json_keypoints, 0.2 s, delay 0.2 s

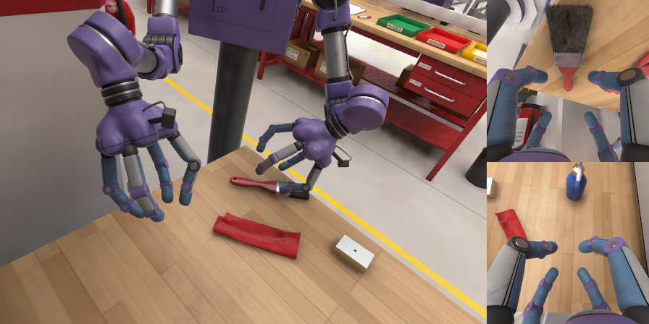R 808 11 1073, 34 46 -82, 32 -88 -36, 60, tips 0 -40 179, 40 0 179, 0 40 179, -40 0 179. L 530 208 978, 7 -59 -81, 64 65 -42, 104, tips 0 62 179, 62 0 178, 0 -62 179, -62 0 179. Camera 1151 152 1506, -76 -3 -65, -18 97 16
{"right": {"points": [766.1, -44.4, 1171.3, 794.9, 46.3, 1087.9, 820.2, -24.0, 1058.8], "thumb": [0.0, -39.6, 178.7], "index": [40.2, -0.2, 178.6], "middle": [0.1, 40.1, 178.5], "ring": [-40.0, -0.4, 178.8]}, "left": {"points": [522.1, 278.0, 1074.4, 569.6, 247.6, 951.7, 490.4, 167.6, 1003.4], "thumb": [0.0, 61.9, 178.9], "index": [61.6, 0.1, 178.5], "middle": [0.1, -61.6, 178.9], "ring": [-61.8, -0.2, 178.5]}}

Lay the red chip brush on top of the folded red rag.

{"right": {"points": [766.2, -44.6, 1171.3, 795.0, 46.0, 1087.9, 820.2, -24.1, 1058.8], "index": [40.7, -0.1, 178.7], "middle": [0.0, 40.0, 178.6], "ring": [-40.7, -0.4, 178.9]}, "left": {"points": [522.5, 276.6, 1051.4, 569.5, 245.3, 928.7, 488.8, 166.8, 980.4], "index": [61.9, 0.1, 178.5], "middle": [0.1, -61.7, 178.9], "ring": [-62.1, -0.2, 178.5]}}
